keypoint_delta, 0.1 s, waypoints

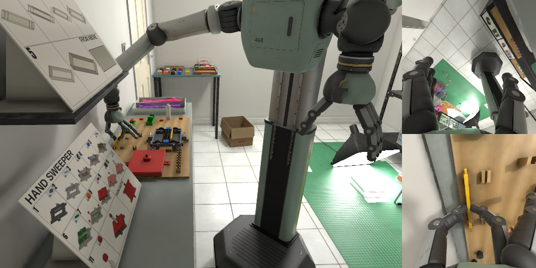R -416 554 1189, 0 100 0, 100 0 4, 2, tips 0 -11 145, 23 101 131, 0 8 146, -23 100 131. L 296 242 516, 0 100 0, -72 0 69, 126, tips 0 76 145, 23 -74 147, 0 -74 147, -23 -74 147. Base. Camera 1400, 0 41 91, 100 0 0

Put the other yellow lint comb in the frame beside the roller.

R500490500505499500496499500t500507497i500494505m500488495r500494505 L500500500 B500500501
